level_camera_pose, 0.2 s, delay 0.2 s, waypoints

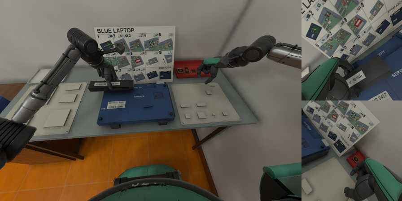R 261 349 397, 0 100 1, -42 -1 91, 21, tips 14 22 124, 15 72 125, 7 44 74, -10 40 66, -22 39 59. L -184 367 371, 4 96 -28, 8 -28 -96, 45, tips 15 -17 125, 24 -76 126, 7 -77 125, -10 -42 56, -22 -42 51. Base. Head -6 46. Camera 453, 1 80 60, 100 -1 0
R565587349500600501458499591021t500500500i500500500m500500500r500500500l500500500 L454592343504596472508472404045t500500500i500500500m500500500r500500500l500500500 B500500500 E500500

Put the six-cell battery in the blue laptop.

R565587349499600501458499591021t500501500i500500501m499500501r500499499 L466592348502596473507473404030t504460486i498521495m499521493l501501501
